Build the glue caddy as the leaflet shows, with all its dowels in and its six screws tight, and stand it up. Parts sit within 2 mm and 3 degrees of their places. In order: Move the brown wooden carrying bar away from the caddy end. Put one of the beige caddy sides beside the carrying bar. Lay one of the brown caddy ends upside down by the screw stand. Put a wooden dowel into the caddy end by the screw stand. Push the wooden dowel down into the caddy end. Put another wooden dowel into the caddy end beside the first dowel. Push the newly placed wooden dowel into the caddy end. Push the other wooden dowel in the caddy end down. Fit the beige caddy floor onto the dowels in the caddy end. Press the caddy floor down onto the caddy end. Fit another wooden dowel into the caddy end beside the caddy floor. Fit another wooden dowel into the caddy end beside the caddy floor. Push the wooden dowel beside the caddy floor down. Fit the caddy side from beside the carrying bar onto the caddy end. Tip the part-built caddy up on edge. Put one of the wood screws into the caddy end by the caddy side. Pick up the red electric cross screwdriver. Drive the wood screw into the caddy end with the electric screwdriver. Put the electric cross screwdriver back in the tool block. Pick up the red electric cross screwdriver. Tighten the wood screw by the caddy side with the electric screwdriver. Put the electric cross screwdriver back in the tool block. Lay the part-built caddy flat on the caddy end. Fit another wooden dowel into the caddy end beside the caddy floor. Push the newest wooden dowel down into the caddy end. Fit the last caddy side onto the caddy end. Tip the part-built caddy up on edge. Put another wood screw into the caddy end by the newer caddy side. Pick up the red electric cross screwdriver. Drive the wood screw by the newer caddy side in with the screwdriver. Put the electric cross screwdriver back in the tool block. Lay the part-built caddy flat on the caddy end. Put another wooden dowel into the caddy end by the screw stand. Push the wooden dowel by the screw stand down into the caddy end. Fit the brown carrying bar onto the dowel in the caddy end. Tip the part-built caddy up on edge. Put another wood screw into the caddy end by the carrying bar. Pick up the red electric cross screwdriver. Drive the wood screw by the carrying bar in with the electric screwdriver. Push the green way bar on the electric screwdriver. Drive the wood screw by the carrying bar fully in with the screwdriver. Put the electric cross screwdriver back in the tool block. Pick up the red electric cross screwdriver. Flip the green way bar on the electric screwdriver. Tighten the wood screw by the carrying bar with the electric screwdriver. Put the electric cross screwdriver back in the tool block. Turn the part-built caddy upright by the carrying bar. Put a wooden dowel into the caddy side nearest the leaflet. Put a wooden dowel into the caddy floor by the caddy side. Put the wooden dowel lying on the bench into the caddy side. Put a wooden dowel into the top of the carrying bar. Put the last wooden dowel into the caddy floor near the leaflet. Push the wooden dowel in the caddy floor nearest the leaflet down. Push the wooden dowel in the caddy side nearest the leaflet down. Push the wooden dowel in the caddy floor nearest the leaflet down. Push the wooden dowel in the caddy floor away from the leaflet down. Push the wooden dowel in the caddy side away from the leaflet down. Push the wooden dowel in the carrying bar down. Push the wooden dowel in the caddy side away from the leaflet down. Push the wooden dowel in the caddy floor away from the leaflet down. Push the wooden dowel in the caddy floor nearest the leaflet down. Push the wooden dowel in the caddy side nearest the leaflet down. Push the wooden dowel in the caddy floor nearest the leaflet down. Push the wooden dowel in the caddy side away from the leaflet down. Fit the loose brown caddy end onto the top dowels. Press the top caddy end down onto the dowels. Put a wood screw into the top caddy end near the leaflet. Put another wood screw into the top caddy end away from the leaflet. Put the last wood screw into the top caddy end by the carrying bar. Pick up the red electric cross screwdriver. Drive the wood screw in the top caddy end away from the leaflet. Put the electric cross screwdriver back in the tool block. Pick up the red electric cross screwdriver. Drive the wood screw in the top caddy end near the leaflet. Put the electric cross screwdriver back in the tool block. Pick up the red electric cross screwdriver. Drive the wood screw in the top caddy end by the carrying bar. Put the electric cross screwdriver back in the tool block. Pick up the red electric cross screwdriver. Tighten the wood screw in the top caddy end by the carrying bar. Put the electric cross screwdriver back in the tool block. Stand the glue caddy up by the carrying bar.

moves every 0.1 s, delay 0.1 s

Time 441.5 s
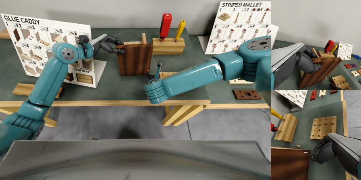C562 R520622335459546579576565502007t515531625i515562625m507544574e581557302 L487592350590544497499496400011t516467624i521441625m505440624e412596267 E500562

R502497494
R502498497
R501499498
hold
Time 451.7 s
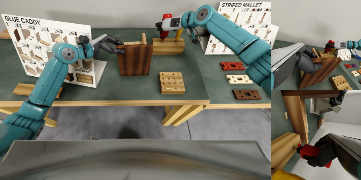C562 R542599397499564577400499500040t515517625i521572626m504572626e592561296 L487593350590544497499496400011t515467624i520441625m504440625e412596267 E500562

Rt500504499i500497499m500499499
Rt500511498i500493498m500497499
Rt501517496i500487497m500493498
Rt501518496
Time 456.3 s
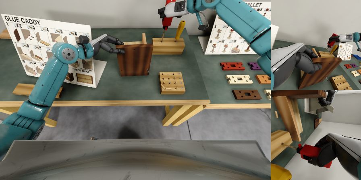C562 R542582397500564577400500500035t514520624i519570625m504571625e594553298 L487593350590544497499496400011t515467624i520441625m504440625e412596266 E500562

R500494500e502494501
R500495500e501496501
hold
hold
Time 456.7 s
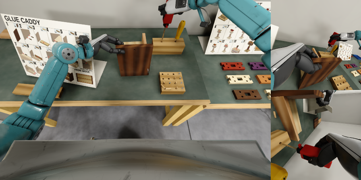C562 R542580397500564576400500500035t514520624i519570625m504571625e595551298 L487592350590544497499496400011t515467624i520441625m504440625e412596266 E500562

R500499500
hold
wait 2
R499497500e496506499 L500503501
R499492500e492508498 L500504501e501494498
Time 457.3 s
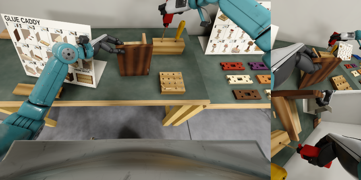C562 R542580397500564577400500500035t514520624i519570625m504571625e594552298 L487592350590544497499496400011t515467624i520441625m504440625e412596266 E500562

R499487500e489504497 Le502490496
R500484500e488499497 Le503486495
R500484500e488495497 Le503484495
R500484500e488493497 L500503501e503485495
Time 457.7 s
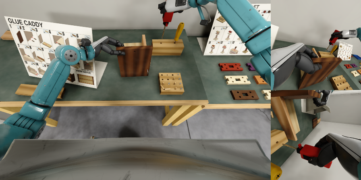C562 R542577396499564577400499500035t514520624i519570625m504571625e590554297 L487595350590544497499496400011t515467624i520441625m504440625e413593263 E500562

R500487500e489494498 Le503487496
R500491501e490497498 L500502501e502490498
R500495501e491501499 Le501495499
hold
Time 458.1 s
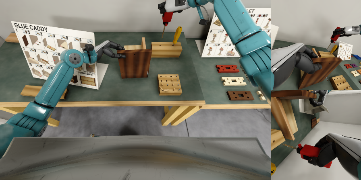C562 R540579401499564576400499499035t514520624i519570625m504571625e584561301 L485603354590544497499496400011t515467624i520441625m504440625e412596266 E500562

hold
hold
hold
R500500499
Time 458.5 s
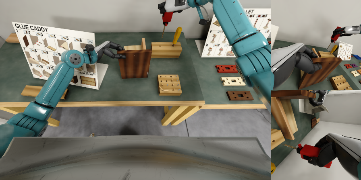C562 R540580401499564576400500499035t514520624i519570625m504571625e583562301 L485604354590544498499496400011t515467624i520441625m504440625e412597266 E500562

R502502491501498498500
R505505481502495495500
R508508469503492492500
R509510460504490490500
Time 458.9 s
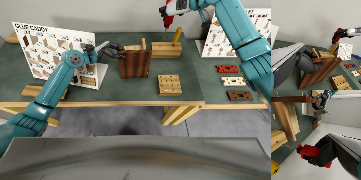C562 R541581396499563578400505495035t514520624i519570625m504571625e587564298 L485604354590544498499496400011t515467624i520441625m504440625e412597266 E500562

R510512457505489489500
R510513459505488489500
R508511465504488489500
R506509472504488489500
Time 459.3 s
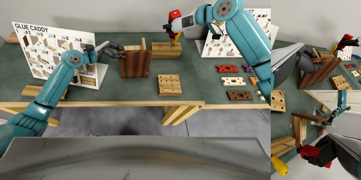C562 R545587376495557582405524478035t514520624i519570625m504571625e603570285 L485604354590544498499496400011t515467624i520441625m504440625e412597266 E500562

R503507480505488489500
R500507485505488488500
R498506487504489488500
R498505488504489489500
